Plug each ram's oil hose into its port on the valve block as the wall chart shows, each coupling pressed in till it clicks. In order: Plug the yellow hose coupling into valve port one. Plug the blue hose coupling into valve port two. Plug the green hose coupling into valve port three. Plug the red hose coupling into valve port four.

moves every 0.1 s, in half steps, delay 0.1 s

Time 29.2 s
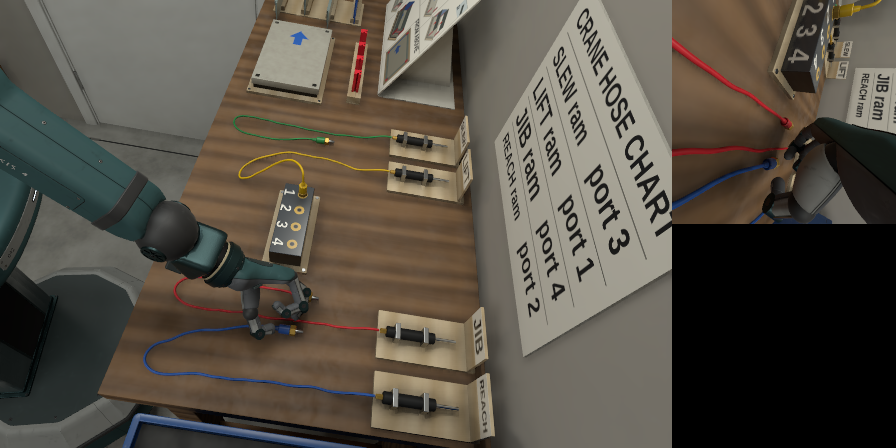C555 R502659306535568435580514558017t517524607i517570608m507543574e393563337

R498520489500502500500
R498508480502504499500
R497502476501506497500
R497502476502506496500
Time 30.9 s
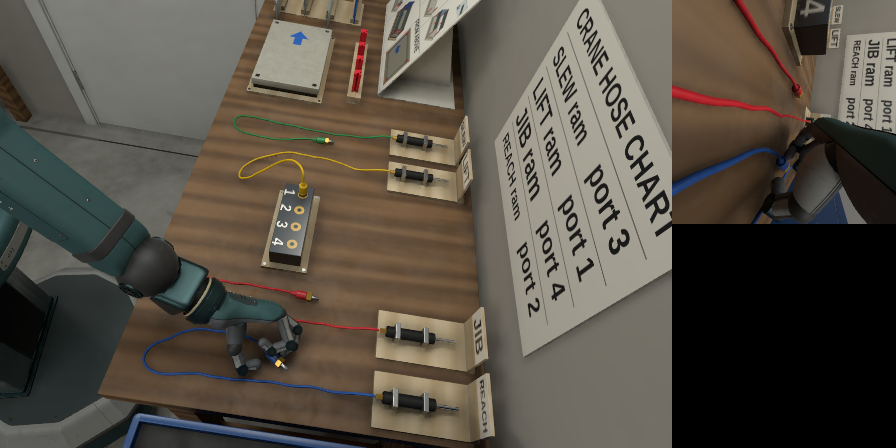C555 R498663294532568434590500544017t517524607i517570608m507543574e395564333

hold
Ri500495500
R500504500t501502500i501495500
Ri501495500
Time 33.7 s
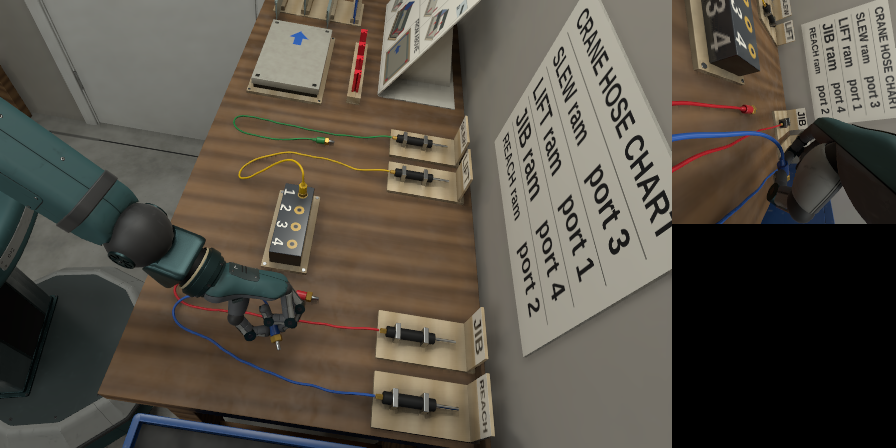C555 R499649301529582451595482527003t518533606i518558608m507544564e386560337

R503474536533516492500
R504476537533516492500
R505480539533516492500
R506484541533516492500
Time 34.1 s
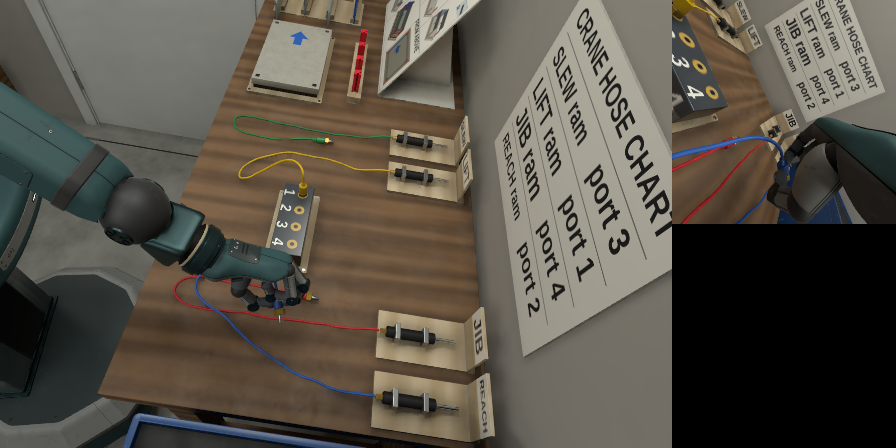C555 R500643310529590468596472509003t518533606i518558608m507544564e383558339

R505488544533516492500t499503499i501495497m500501499
R504492546534514494500t499504498i501494496
R505496548534514494500t499505498i501493496
R505498551534514494500t500506497i502492495m500500499
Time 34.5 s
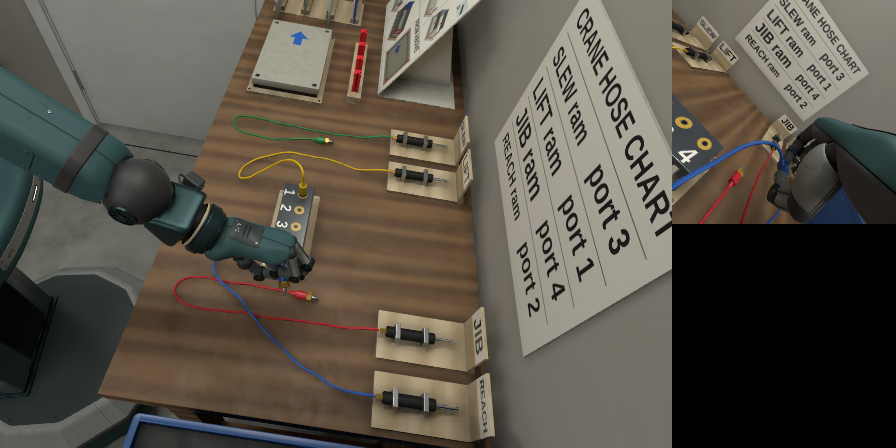C555 R501641320532594488594467489003t518533606i518558608m507545564e381558340

R506500553535514496500t500507497i502491495
R506500553535514496500
R506502553535514496500
R505502551535514496500
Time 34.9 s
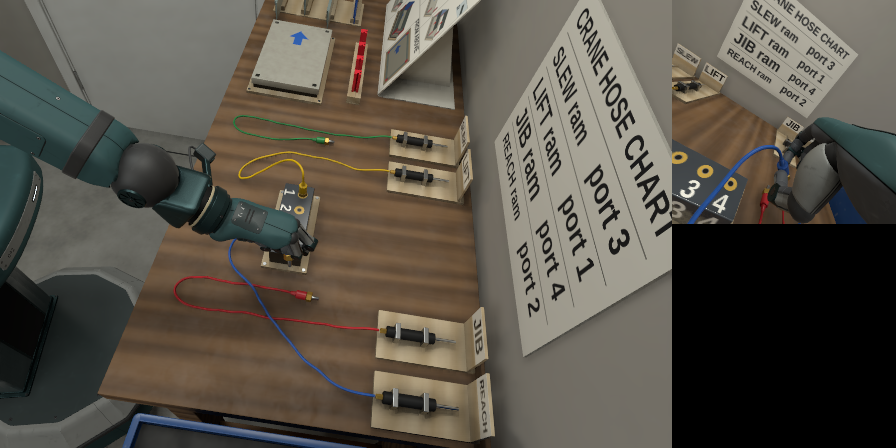C555 R502641331535593508590469470003t517534606i519558608m507545563e381558342

R506502553536514497500
R506500553534514498500
R506502553534512498500t500506497i501492495
R504502554534514498500t500505498
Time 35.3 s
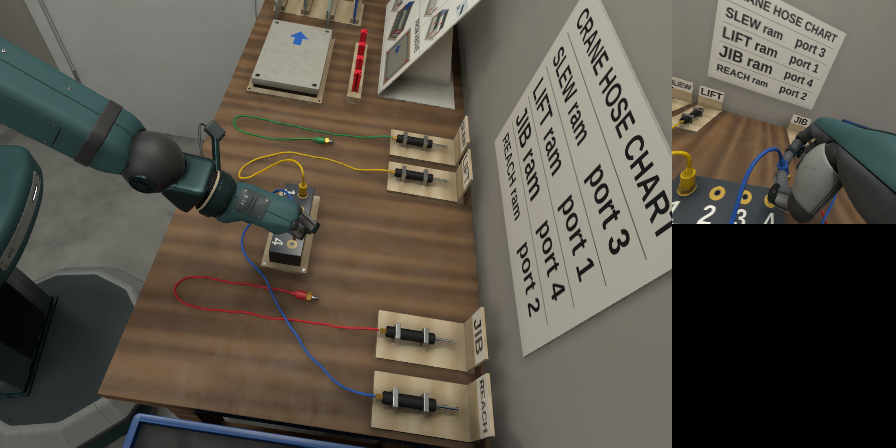C555 R503641343539588528585477453003t517534606i519558608m507545563e381558344

R504502554535514500500t500506497
R506504553535514500500t500503498i501494496
R505510548533512501500t500502499i501495497
R502522534526510501500
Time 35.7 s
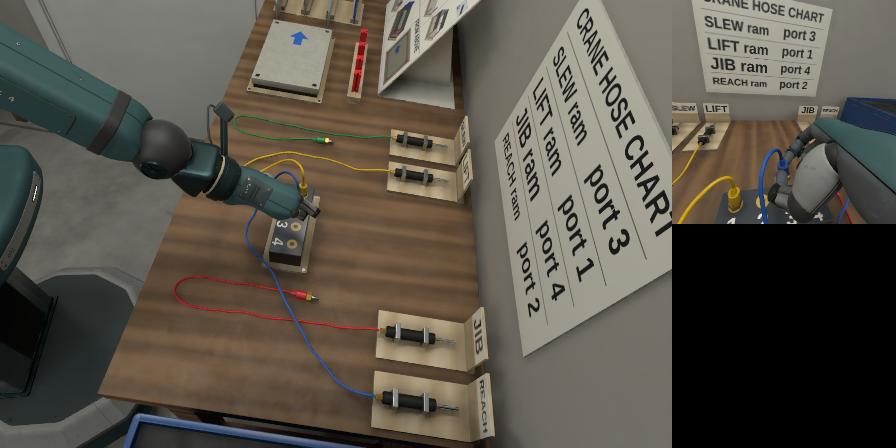C555 R505641355543578546580491440003t517533606i518558608m507545563e383558346

R500532516519508500500
R501528506t501504499i501495498
R501516502m500500501
R498506501502500499500
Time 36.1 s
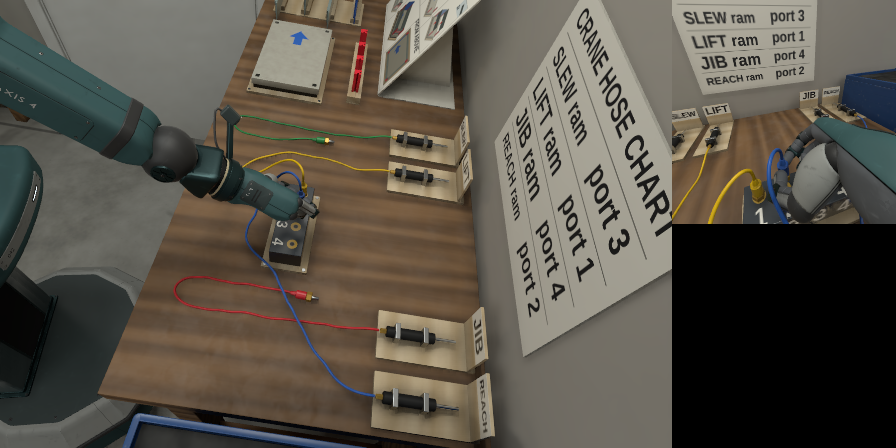C555 R505646360546571553575500434003t517533606i518558608m507545563e386559347

hold
R500500500500500500500
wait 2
R499502498
R497504499
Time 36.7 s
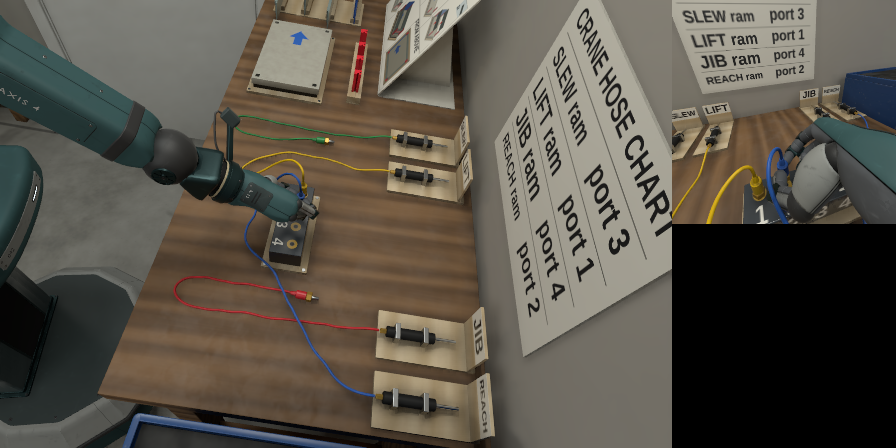C555 R505647360547571553575500434003t518533607i518558608m507545564e387560347

R498506501
R500506500
R500508500
R500510500t500505498i501494497
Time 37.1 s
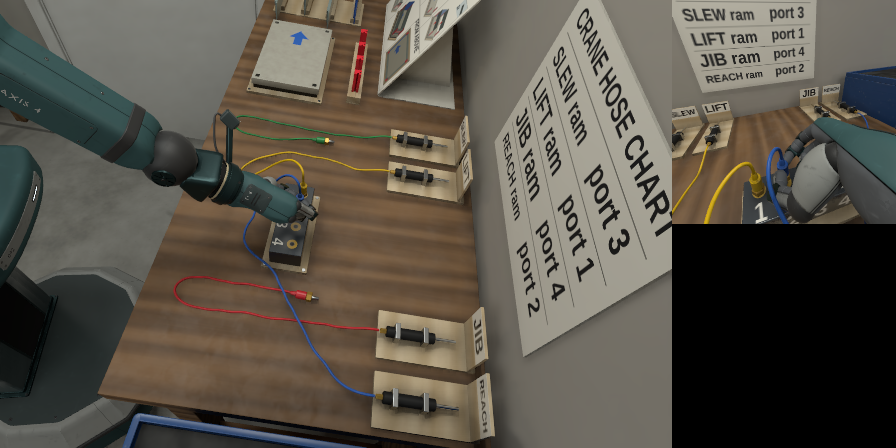C555 R505648360547571553575500434003t518533607i518558608m507545564e387560347

R500510500
Rm500500499
Rt500506497i501493496
Rt500507497i501492496
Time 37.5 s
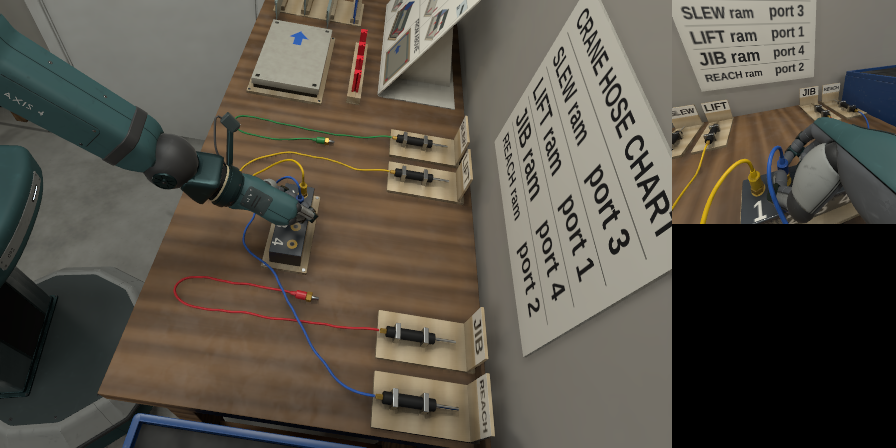C555 R505649360547571553575500434003t518533606i518558608m507545564e388560347

Rt501509496i502491495
R498508501i502490495
R498514501
R498518501
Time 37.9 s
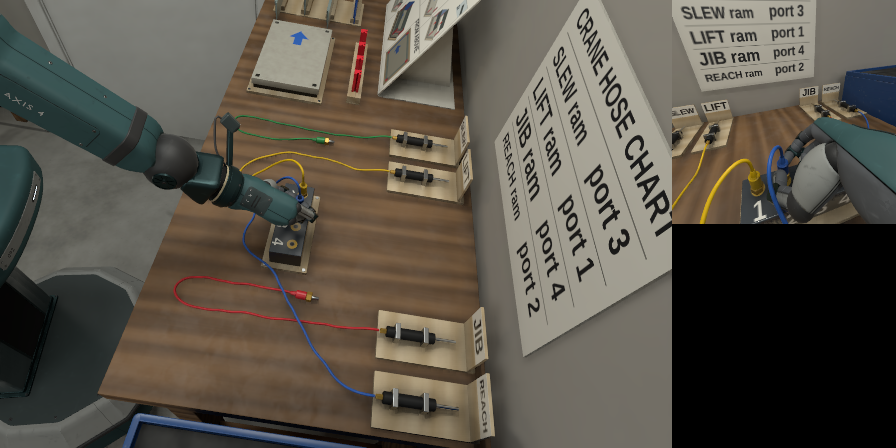C555 R505650360547570553575500434003t518533606i519558608m507545563e388560347

R498520501
R496524500
R497526502
R497526502
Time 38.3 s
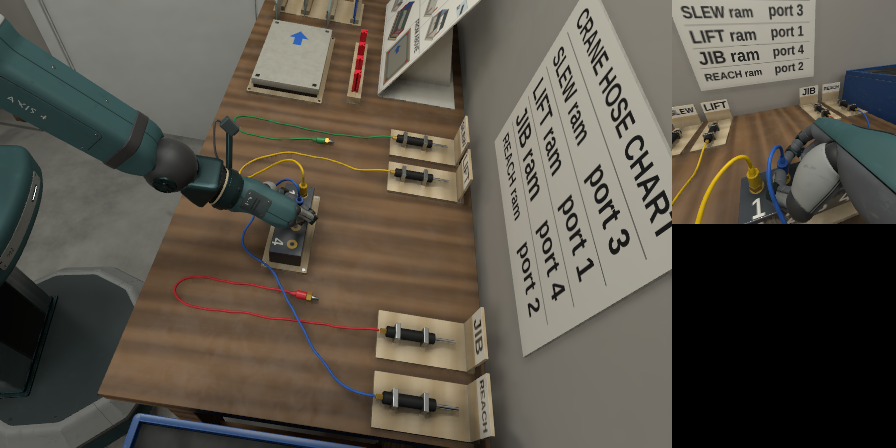C555 R505651360548570553575499434003t519533606i519558607m507545563e389561347

R497518502
R497510502
R497504502
R498498501
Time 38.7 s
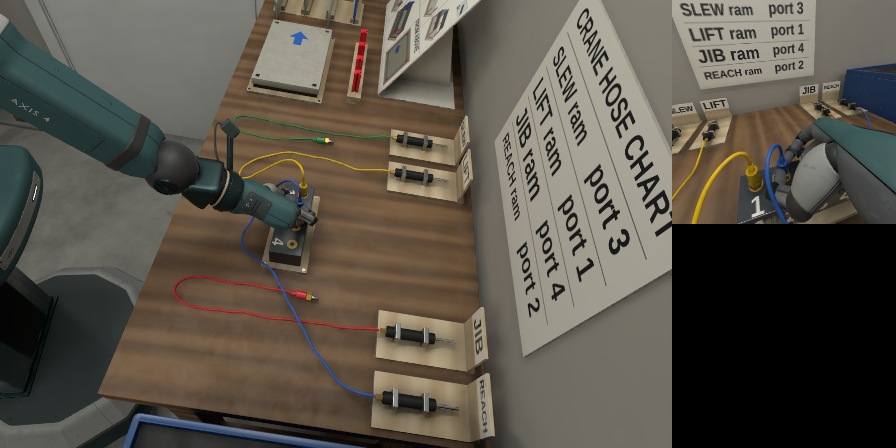C555 R505652360547570553575499434003t520533606i519558607m507545563e389561347

R498492501
hold
hold
hold
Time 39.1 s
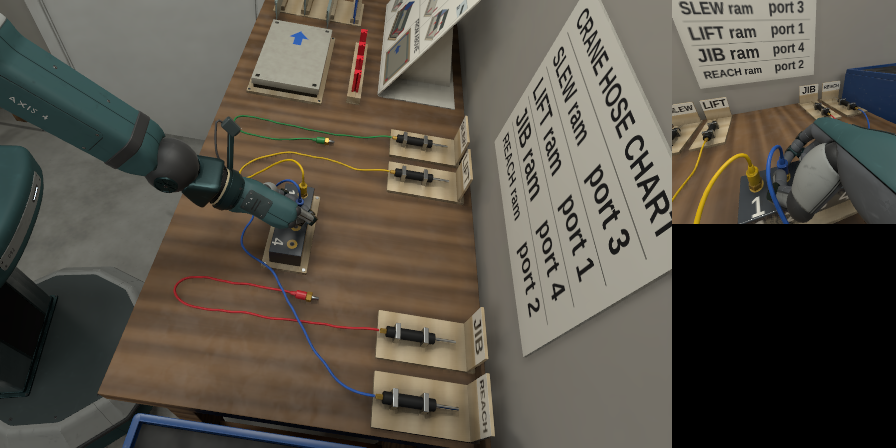C555 R505651360546571553575500434003t518534607i518558609m507545563e389561347

R500496500i502491495m500500501
Rt500503498i500498497m500499505
Rt499497500i499505499m500499509
Rt500494501i499507499m499500508
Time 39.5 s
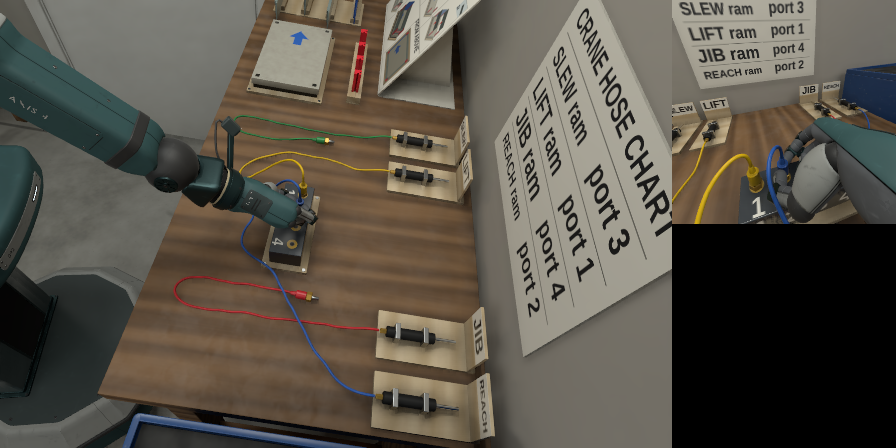C555 R505651360547571553575500434003t518534607i519558609m507545564e389561347

Rt500494501i499508500m500500503
Rt500496500i499504500m500500502
Rt500499499i500501500m500500502
Rm500499503
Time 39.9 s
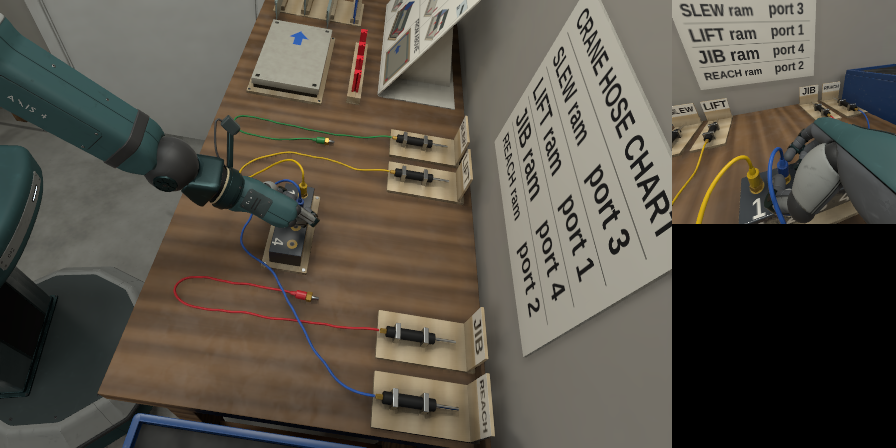C555 R505651360547571553575500434013t517527607i517566608m507544572e389560347

R492496491498500501500t500499500i500501500
R478486476496502500500m500500501
R471470466493500500500t500499500
R474458471484494500500i500501500
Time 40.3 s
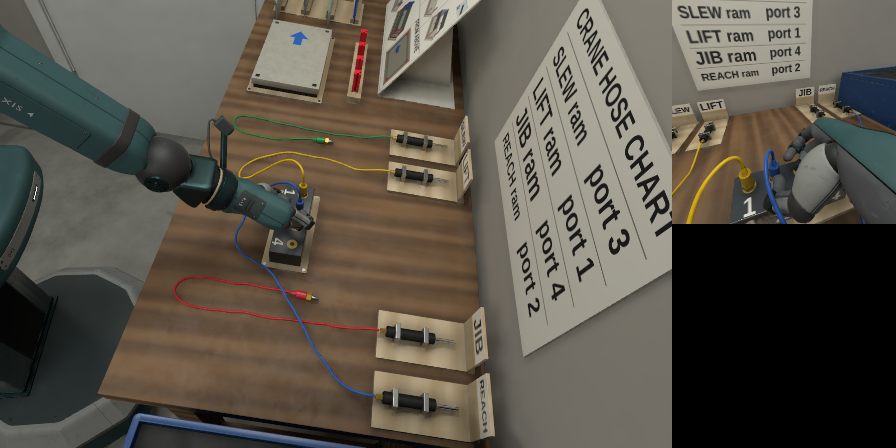C555 R502649356547572551575499434013t517527607i517567608m506543574e386559346

R484452481477488500500
R495450491472482500500
R500452500469478500500
R502454508469476500500
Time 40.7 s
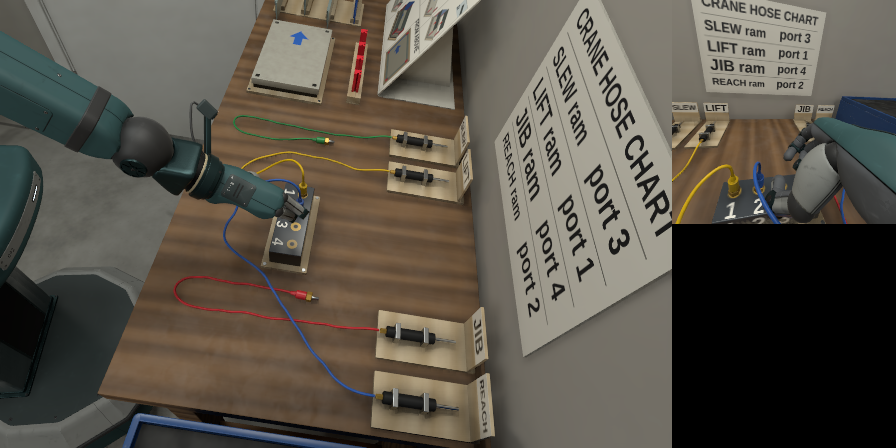C555 R499638353542580542581487443014t517527606i517568608m506544574e377556345

R505462516469476500500
R509470523471476499500
R510478529472476500500
R509486534474474499500
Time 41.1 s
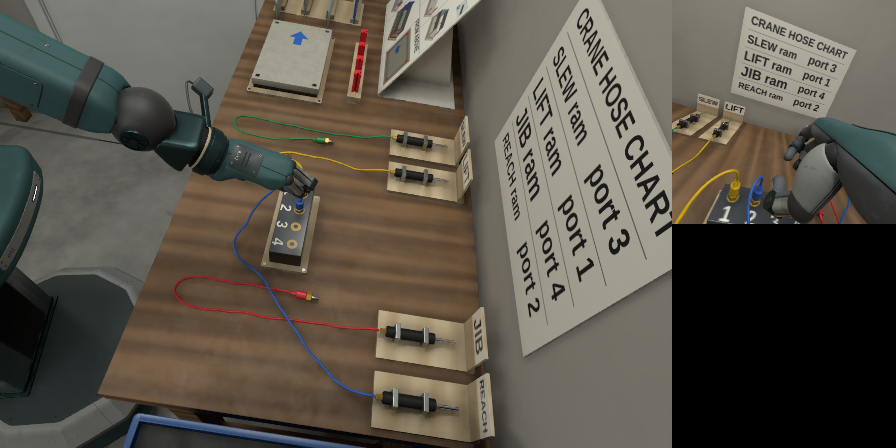C555 R500631356536588530590476463014t517527606i517568608m506544574e374556346

R510490541473474497500
R512494544473474497500
R511498547475474496500
R512500548475474496500
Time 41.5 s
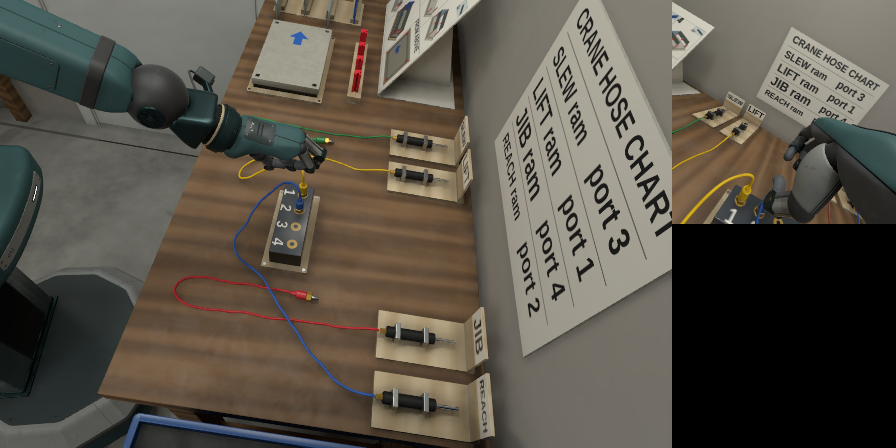C555 R502629364532593518594469488014t517527606i517568608m506544574e376556347

R512498548475472496500
R511498547475474496500
R510500548475474496500
R510498548474474495500
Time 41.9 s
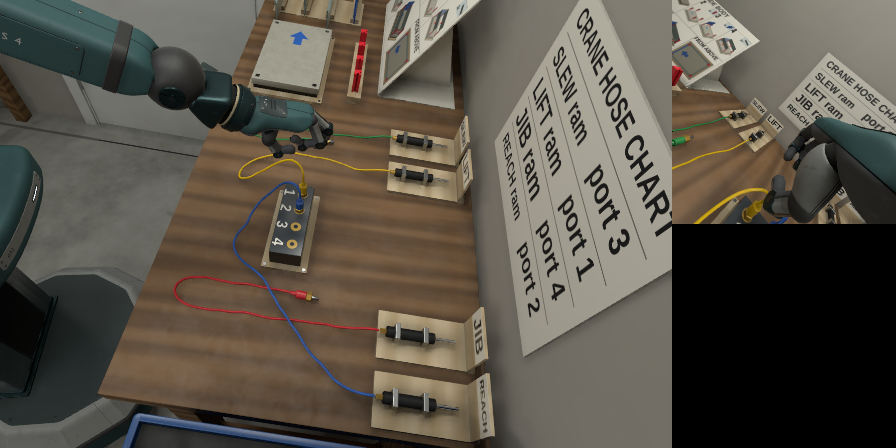C555 R505629373532594506593467513014t517527606i517568608m506544574e380557349

R510498548475472494500
R510500548475474494500
R511500549475474494500
R510500548475474494500
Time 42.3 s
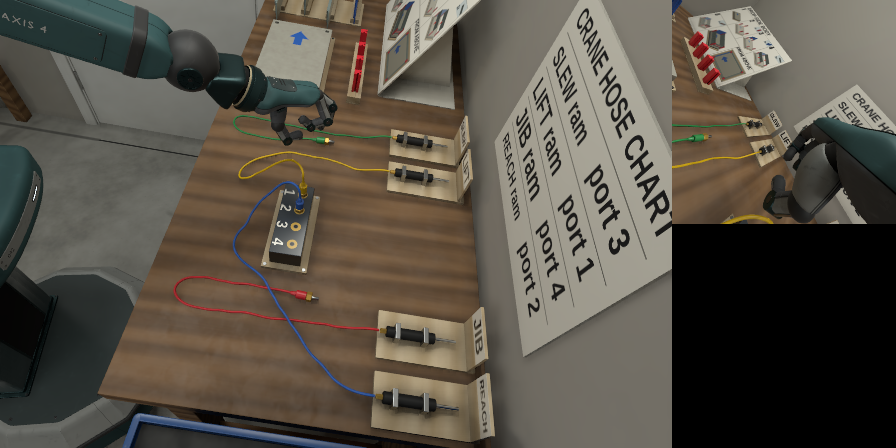C555 R507629383536593495587468538014t517527606i517568608m506544574e383559352

R510500548474474492500
R510500548474472492500
R510502548474474492500
R510502548476474491500
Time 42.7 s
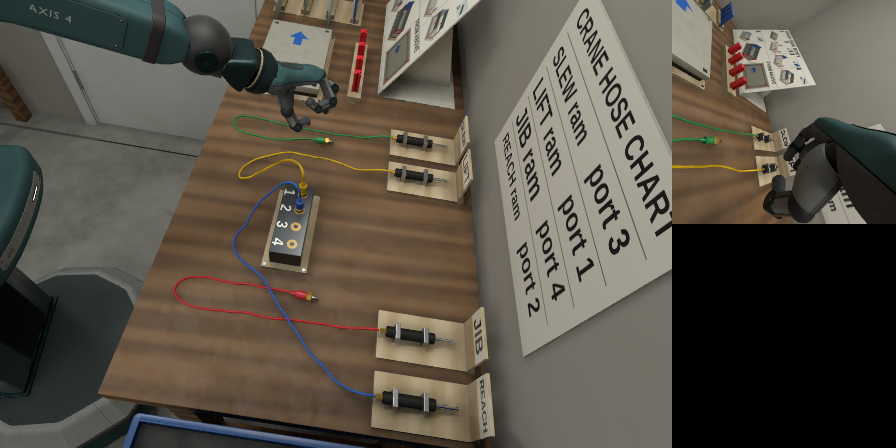C555 R510629392543589485575474561014t517527606i517568608m506544574e387560355

R509510546476474491500
R509516546475474489500
R507528543475474489500
R507538543476476491500
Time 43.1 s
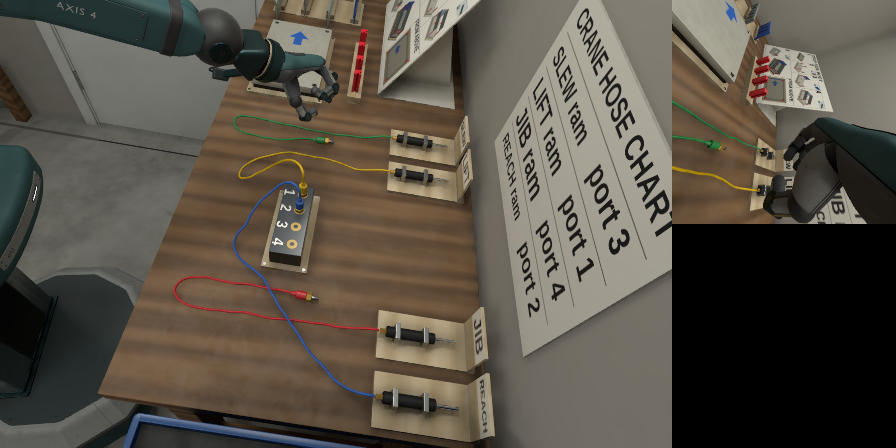C555 R513632402554581478559483579014t517527606i517568608m506544574e391563359

R507552535479478492500
R505562527482482492500
R503564521486486492500
R502564520487488494500
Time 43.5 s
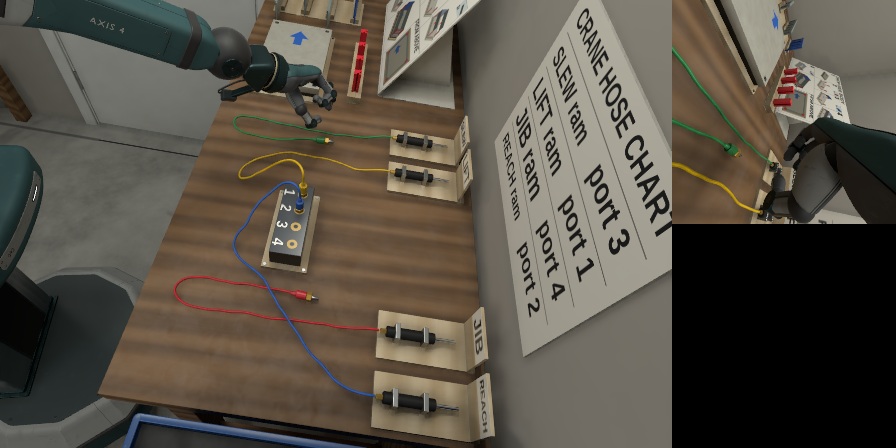C555 R514643408562574474546493589014t517527606i517568608m506544574e396566363

R503566517487488494500
R503568517487488494500
R501552513491490496500
R500522507496496498500
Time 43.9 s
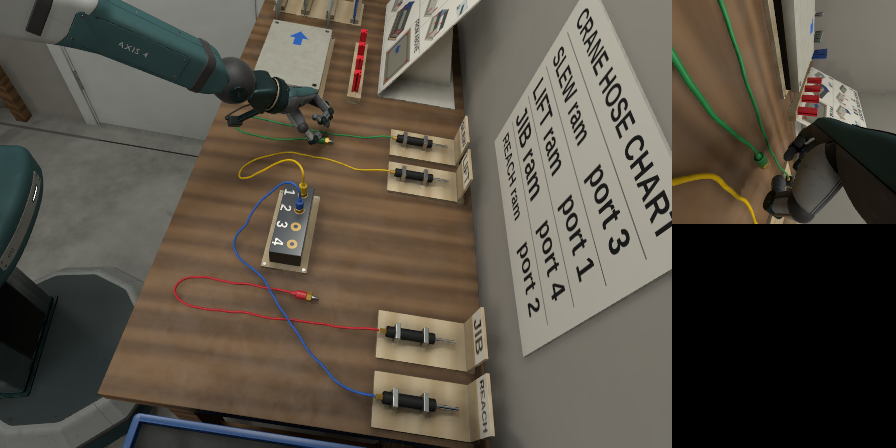C555 R515657412567569473537500593014t517527606i517568608m506544574e403571367

hold
hold
R500500500
R500508500
R500520500
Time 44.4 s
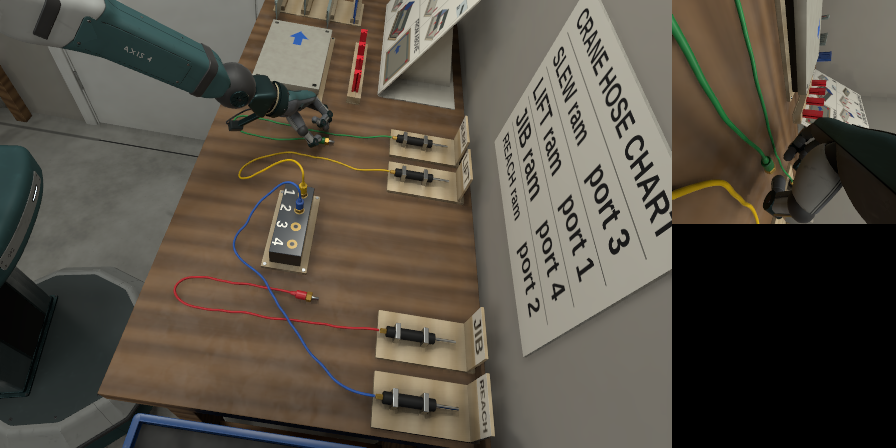C555 R515658412568568473536500593014t517527606i517568608m506544574e404572368

R500526500
R500520500
R500512500
hold
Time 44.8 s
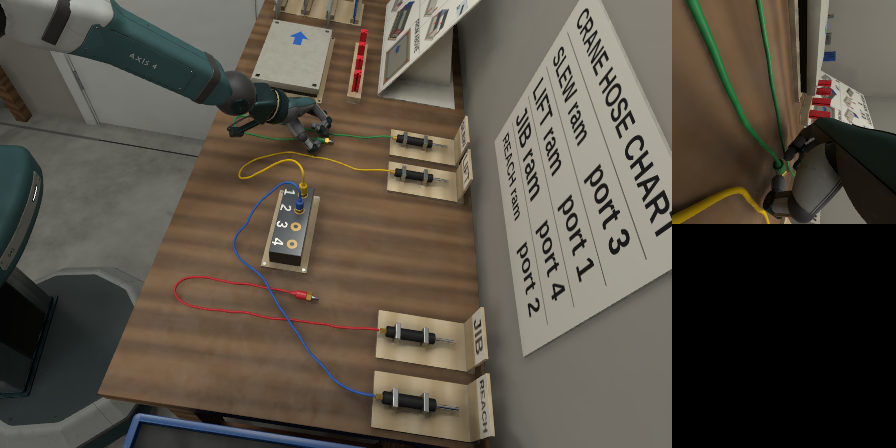C555 R515663412568568473536500593014t517527606i517568608m506544574e405574368

hold
Rt500505500i500495500
hold
Rt500503500i500498500
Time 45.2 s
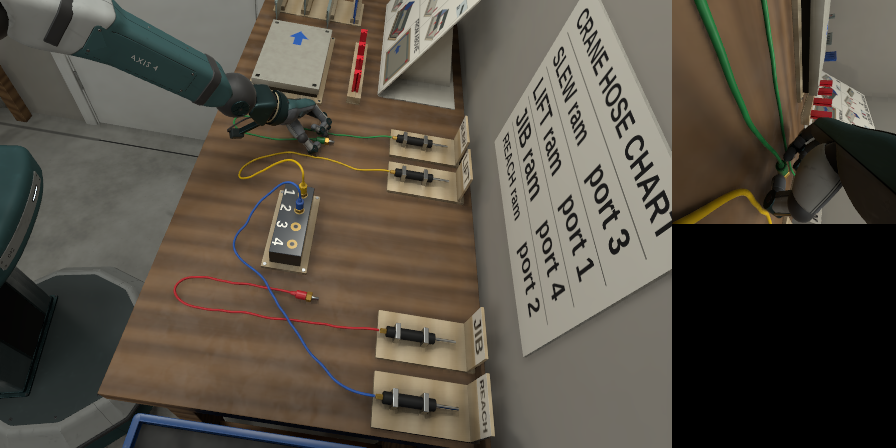C555 R515664413568568473536500593011t517529606i517565608m506544574e406574369

Rt500501499i500499499
Rt500501500i500498500
Rt500499499i501497499
Rt500501500i500499500
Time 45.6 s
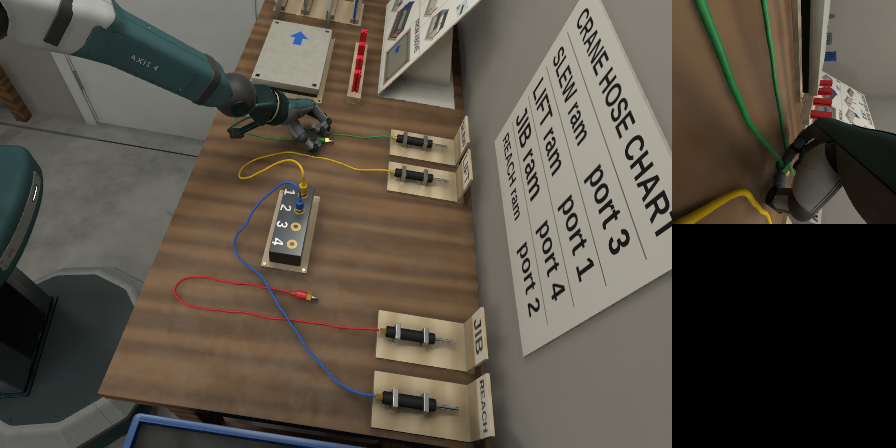C555 R515664413568568473536500593007t517531606i518563608m506544574e406574369

Rt500502499i500498499
Rt501506498i501495498m500500497
Rt501508497i501492497
R499500498t501506498i501494498m500500497
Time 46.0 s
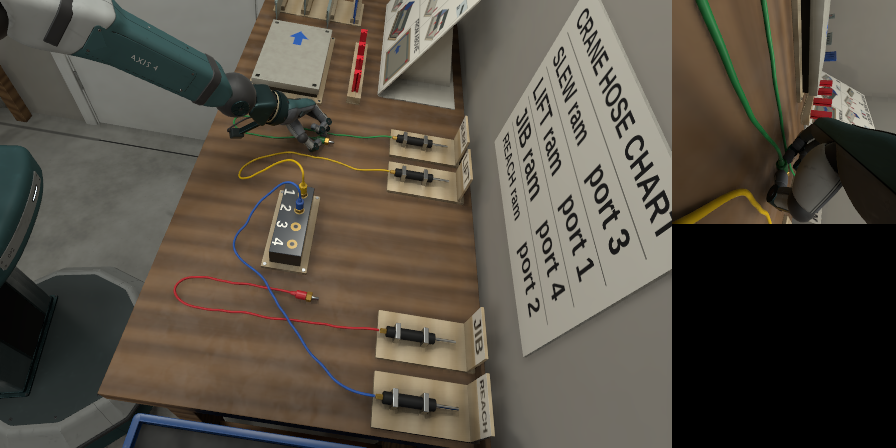C555 R515664413568568473536500593003t518534605i518560607m506544573e406574369

R494500494t500504499i500496499m500500497
R490502492t500502500i500497499m500500497
R491506493t500501500i501498499m500500497
R496508498t500499500i500499499m500500497
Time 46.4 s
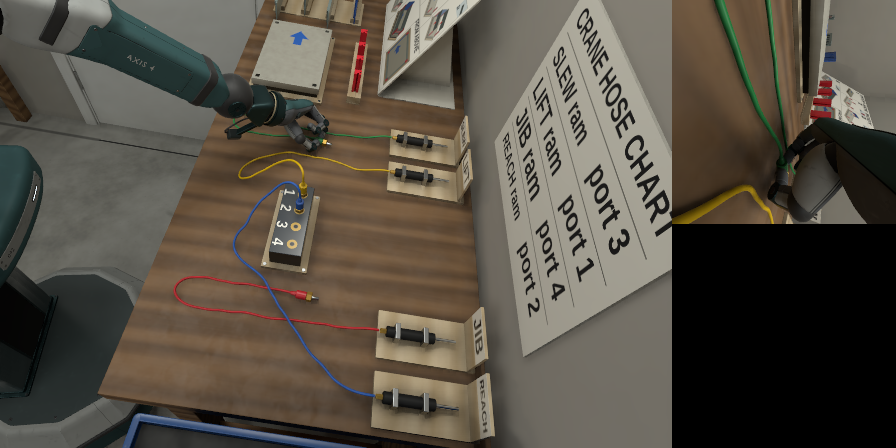C555 R514663412568568473537500593002t518535605i518560607m507544569e405573368

R499508498
Rt500499500m499500500
Rm500500502
Rt501503499i501496498
